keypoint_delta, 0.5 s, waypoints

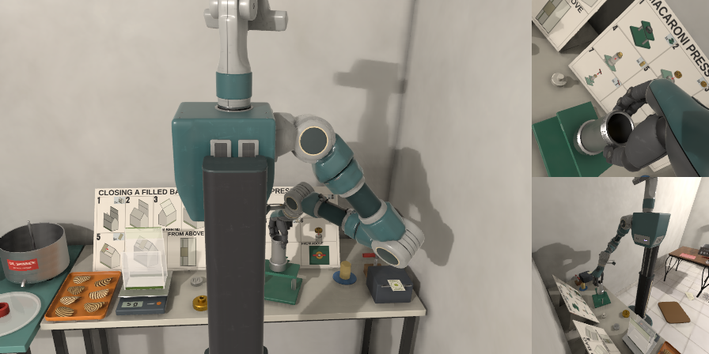R 55 735 1252, 2 100 -1, -39 1 92, 42, tips 14 17 124, 24 73 125, 6 73 125, -10 41 57, -22 41 52. Base. Camera 1688, 1 38 93, 100 -2 0

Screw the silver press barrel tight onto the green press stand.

R500499498459501513542500486t503516498i499491498m500492497r500501499l500500499 B500500500
